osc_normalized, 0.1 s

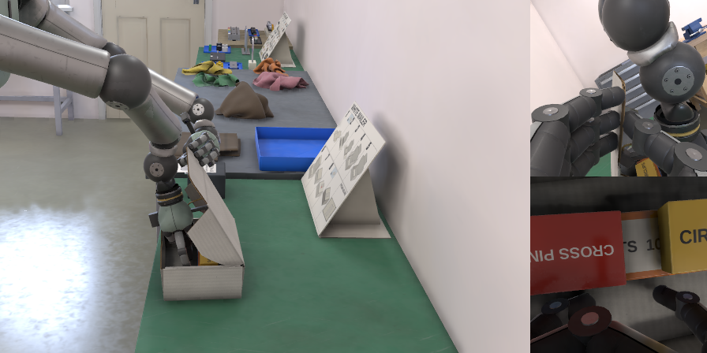R 512 11 22, 27 -12 -95, 0 -99 13, 47, tips 0 -28 137, 23 -39 43, 0 37 145, -23 -40 40. L 524 113 245, -10 -99 14, -84 0 -55, 0, tips 0 10 145, 23 -4 146, 0 -5 146, -23 -5 146. Base. Camera 568 -1405 758, 8 93 -35, 100 -7 4

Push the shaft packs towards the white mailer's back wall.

[-0.028, 0.010, 0.046, -0.003, 0.006, 0.002, 0.25, 0.000, 0.000, 0.000, 0.000, 0.000, 0.000, 0.000, 0.000, 0.000, 0.000, 0.000, 0.000, 0.000, 0.000, 0.000, 0.000, 0.000, 0.000, 1.00, 0.000, 0.000, 0.000, 0.000, 0.000, 0.000, 0.000, 0.000, 0.000, 0.000, 0.000, 0.000, 0.000, 0.000, 0.000]
